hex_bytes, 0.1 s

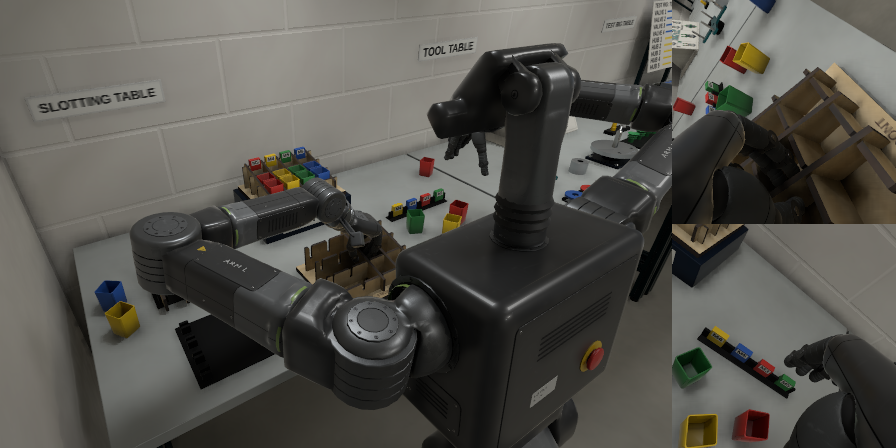R 320 430 974, 0 100 0, -54 0 84, 96, tips 15 -12 123, 21 106 124, 4 106 125, -13 107 122, -28 104 102. L 53 578 790, -7 98 20, -86 4 -51, 14, tips 15 -32 124, 24 -61 125, 7 -61 125, -10 -40 62, -22 -40 57. Base. Camera 634, -1 53 85, 100 1 0

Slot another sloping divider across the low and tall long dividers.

8008008008008008000008008008008008008008008008008008008008008008007CA7FE73A800800800D8F800800800800800800800800800800800800800800800800800800
